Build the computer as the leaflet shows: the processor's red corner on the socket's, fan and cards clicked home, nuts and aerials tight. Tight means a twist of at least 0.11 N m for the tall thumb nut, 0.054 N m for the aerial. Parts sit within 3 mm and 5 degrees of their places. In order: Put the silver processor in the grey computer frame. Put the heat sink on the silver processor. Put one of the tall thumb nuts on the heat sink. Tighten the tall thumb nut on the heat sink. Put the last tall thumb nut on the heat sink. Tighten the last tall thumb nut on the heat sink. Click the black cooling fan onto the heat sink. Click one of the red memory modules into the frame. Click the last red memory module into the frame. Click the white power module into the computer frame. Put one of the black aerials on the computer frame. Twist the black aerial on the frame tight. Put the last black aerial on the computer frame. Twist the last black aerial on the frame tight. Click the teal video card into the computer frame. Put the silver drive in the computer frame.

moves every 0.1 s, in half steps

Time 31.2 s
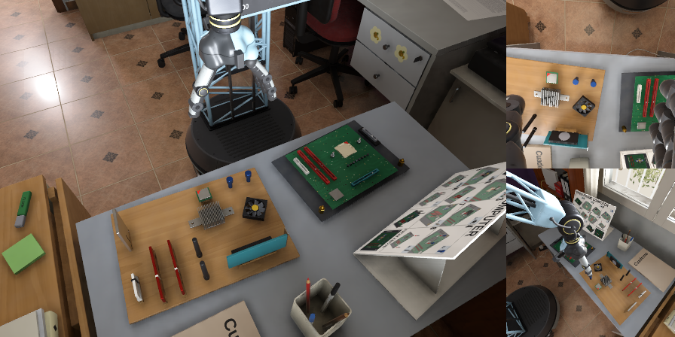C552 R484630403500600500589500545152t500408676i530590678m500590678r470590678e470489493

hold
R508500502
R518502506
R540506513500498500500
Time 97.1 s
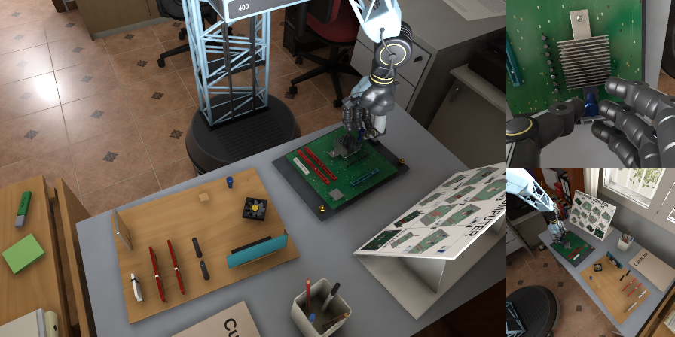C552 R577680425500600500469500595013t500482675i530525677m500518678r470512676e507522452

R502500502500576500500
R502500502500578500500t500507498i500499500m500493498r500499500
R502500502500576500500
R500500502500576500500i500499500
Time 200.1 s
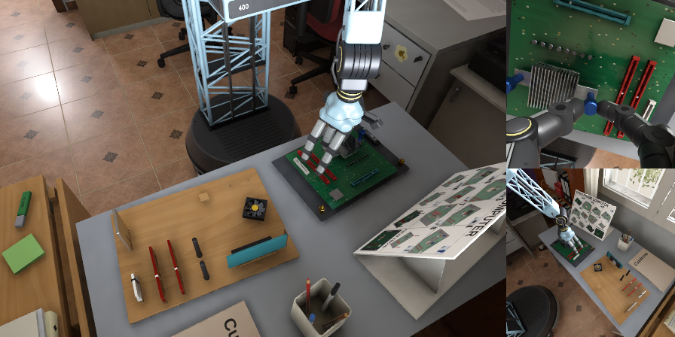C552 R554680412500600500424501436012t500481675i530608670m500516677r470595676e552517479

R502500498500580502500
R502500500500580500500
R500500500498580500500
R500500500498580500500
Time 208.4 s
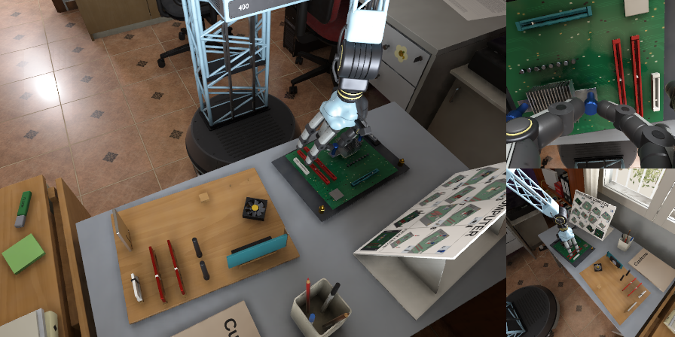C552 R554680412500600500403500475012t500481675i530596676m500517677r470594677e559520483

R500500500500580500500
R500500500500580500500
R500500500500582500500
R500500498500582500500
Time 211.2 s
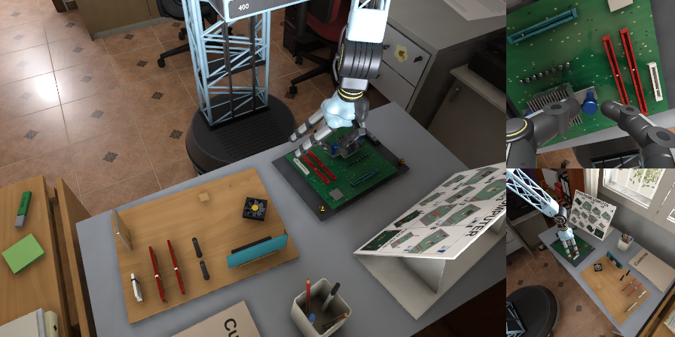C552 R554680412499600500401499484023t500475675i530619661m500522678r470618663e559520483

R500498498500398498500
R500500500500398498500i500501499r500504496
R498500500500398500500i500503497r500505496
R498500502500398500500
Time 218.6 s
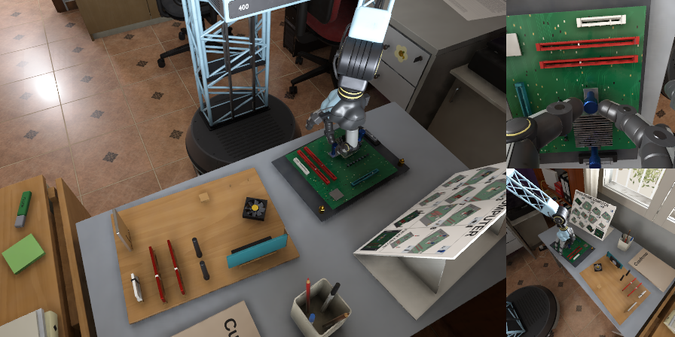C552 R555680411500600500454500589016t500479675i530595676m500519678r470595676e576531492

R498498500500422500500m500503500
R500500500500408500500
R500500500500404500500i500513493m500502500r500513493
R500500502500402500500t500498500i500520489r500517491e459474477
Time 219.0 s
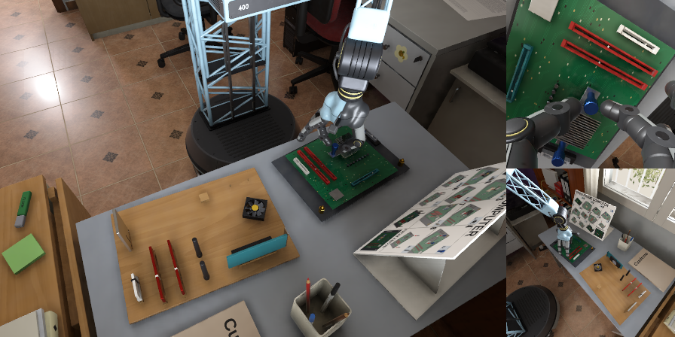C552 R554680411499600500411500546022t500477675i530598675m500522678r470597675e569525488

R500498502502400498500i500520488r500520487
R500500500502398500500i500515489r500515489
R500500498500396500500i500511492r500512490
R500500500500398500500i500507494r500508493
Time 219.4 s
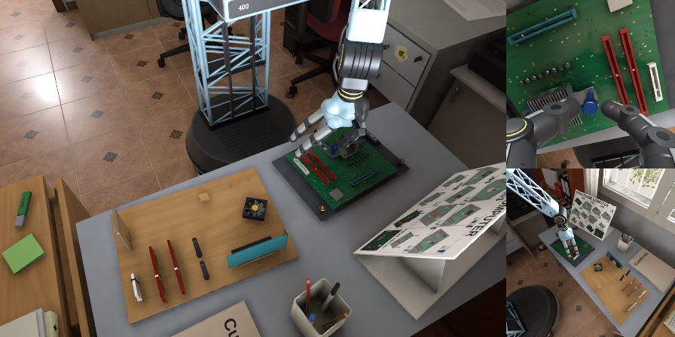C552 R554680411499600500403499475024t500475675i530620661m500523678r470619661e559520483

R500498500500398498500i500504496r500505496
R498500500500398498500i500502498
R500498500500398500500
R500500500500398500500
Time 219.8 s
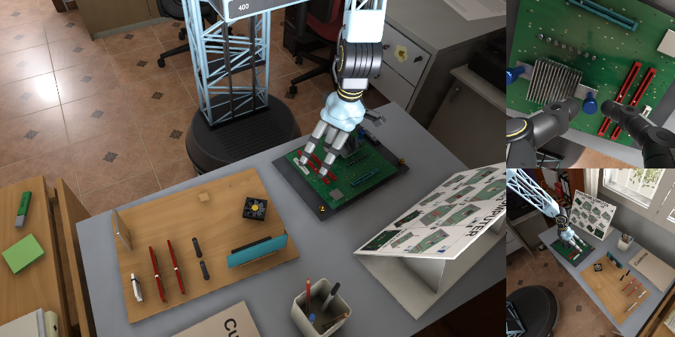C552 R554680411500600500444500417024t500475675i530624657m500523678r470624657e549516478

R500500500502398500500e457490477
R498500500502398500500
R500498502500398500500
R500500500500400500500
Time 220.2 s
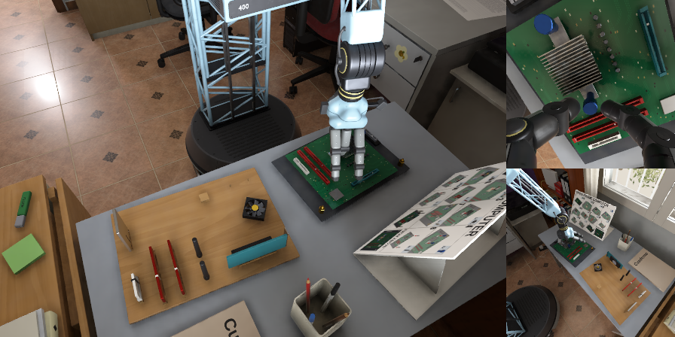C552 R555680412500600500515500401024t500475675i530624657m500523678r470624657e540514474

R498500500500400500500
R498500500502398500500
R500498500502398498500
R500498498500402498500
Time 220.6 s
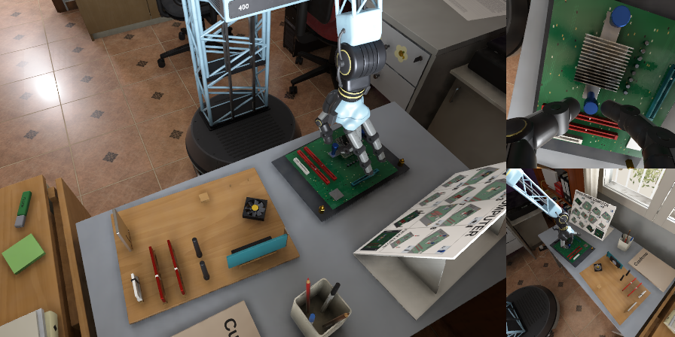C552 R554680412500600500577500436024t500475675i530624657m500523678r470624657e530513469

R500500498500410498500
R500500500500430500500
R498500500500454500500
R500500500500478500500
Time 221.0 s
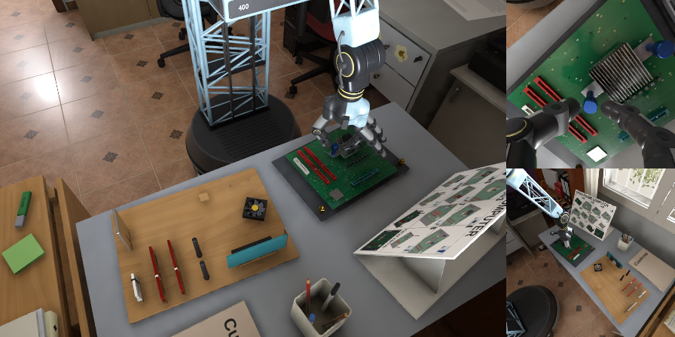C552 R555680411500600500599500483024t500475675i530624657m500523678r470624657e523513465

hold
R500500500500500500500
hold
Rm500499500
R500502500t500504500m500495500
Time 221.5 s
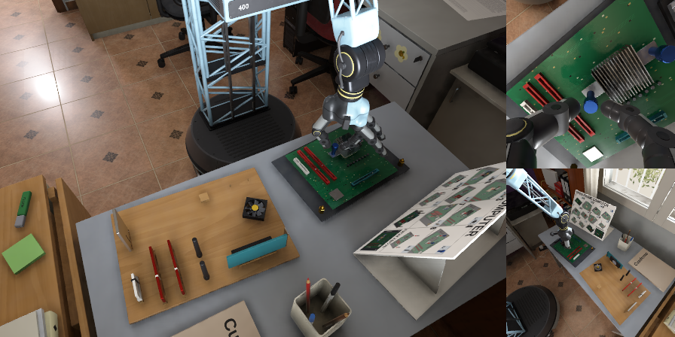C552 R554680411500600500599500486023t500475675i530624657m500522678r470624657e522513465

R500506500
Rm500495500
Rt500504500m500496500
R500500502t500501500m500498499
Rt500504499i500497503m500492497r500497503
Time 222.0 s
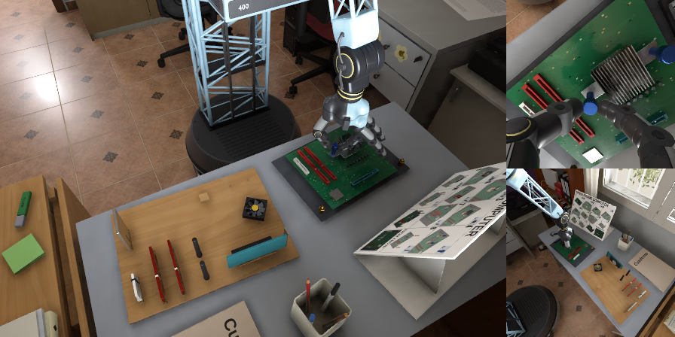C552 R555680411500600500599500486015t500479676i530624657m500518678r470624657e522513465

Rt500508497i500494505m500486494r500493506
Rt500510496i500492506m500483493r500493506
Rt500511496i500492506m500483493r500492506
R500498500500508500500t500510496i500492506r500492506
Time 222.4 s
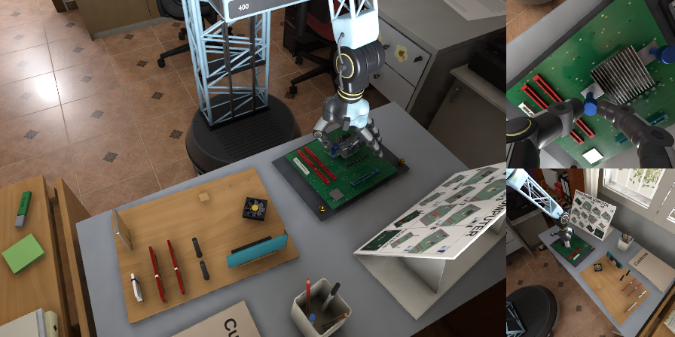C552 R555681411500600500599500485012t500481675i530615664m500516677r470615664e523514465

R500498500500520500500i500492505r500492506
R500498500500542500500i500492505r500492505
R500498500500562500500i500492505r500492505
R500498502500574500500i500493504r500492505
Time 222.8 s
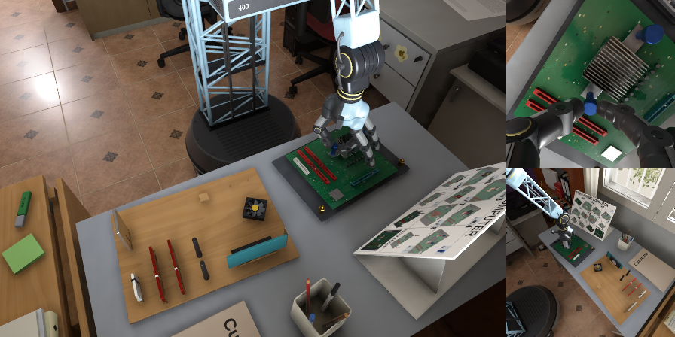C552 R555680411500600500589500454012t500481675i530606670m500516677r470606671e526513466

R500498502500578500500i500493504r500492505
R500498500500580500500i500493504r500494503
R502498500500582500500
R502498500500582500500i500494503
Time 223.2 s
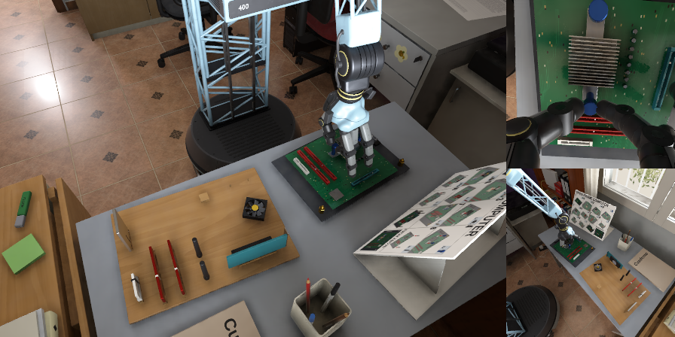C552 R554680411500600500549500413012t500480675i530598675m500516677r470598675e533514470

R502498500500580500500m500484494r500497501e545504525
R502498500500580500500
R502498500500580500500
R500498500500582500500
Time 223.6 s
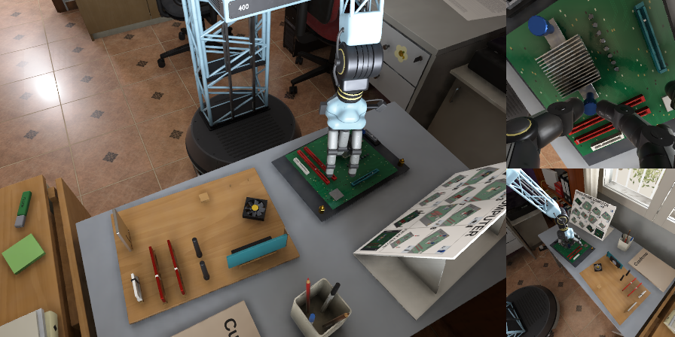C552 R554680411500600500493500400012t500480675i530595676m500516678r470596676e541515474

R502498500500582500500
R502498500500580500500
R502498500500580500500
R502498500500580500500
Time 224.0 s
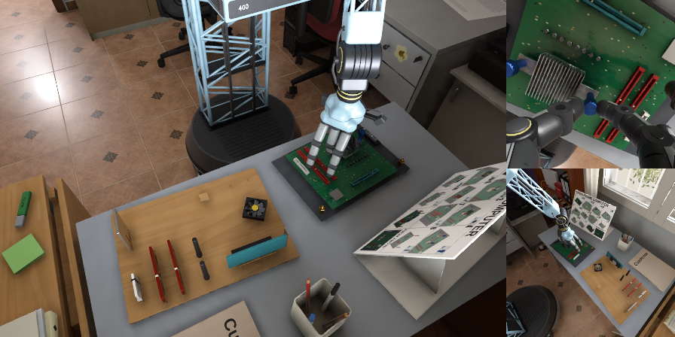C552 R554680411501600500439500421012t500481675i530595676m500516678r470596676e549516478

R502498500500580502500
R500498500500580502500
R500498500500580500500
R500498498500582500500
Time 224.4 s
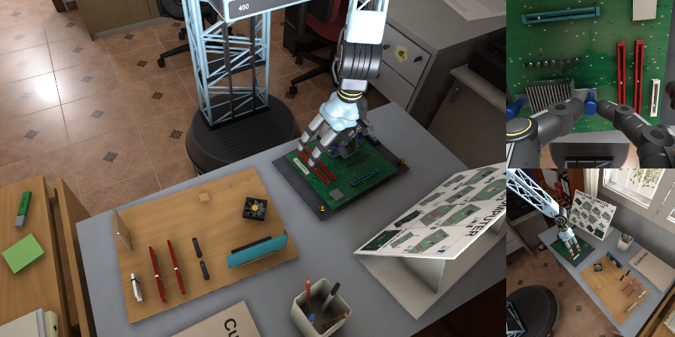C552 R554680411500600500406500467012t500481675i530595676m500516678r470596676e557519482

R500498498500582500500
R502498500500580500500
R500498500498580500500
R500498498500580500500e545524525
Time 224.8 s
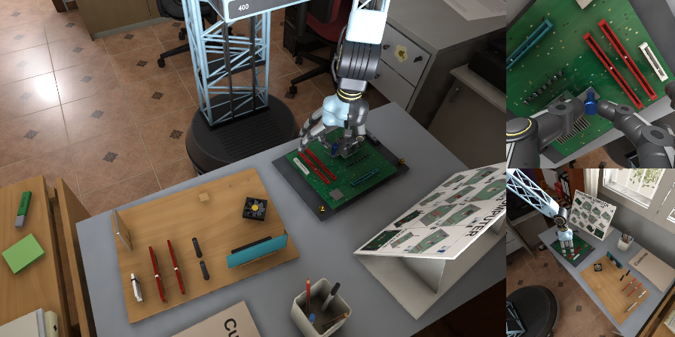C552 R554680412500600500403500524012t500481675i530595676m500517678r470596676e564523486

R500498498500580502500
R500498498500582500500
R500498500500582500500
R500498498500578500500
